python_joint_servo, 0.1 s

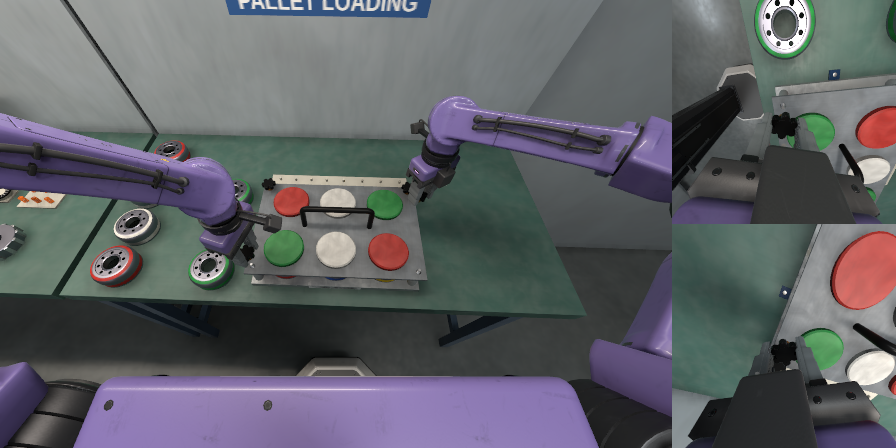R joints 114 44 59 98 -49 -89 -135, 525 -206 149, 0 -1 -100, -49 87 -1, 34. L joints 158 22 19 134 -32 -47 131, 368 191 149, -1 0 -100, 95 -32 -1, 34. Torso joints 804. Base. Head 0 57. Camera 122 0 646, 54 0 -84, 0 -100 0
right.servo_j([1.993, 0.760, 1.036, 1.718, -0.847, -1.554, -2.355])
right.gripper.move(0.034)
left.servo_j([2.764, 0.391, 0.324, 2.333, -0.562, -0.819, 2.282])
left.gripper.move(0.034)
torso.move(0.804)
base.move(0.000, 0.000, 0.000)
head.move(0.001, 0.999)

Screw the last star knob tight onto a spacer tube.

right.servo_j([2.069, 0.874, 1.027, 1.957, -0.870, -1.578, -2.393])
right.gripper.move(0.021)
left.gripper.move(0.021)
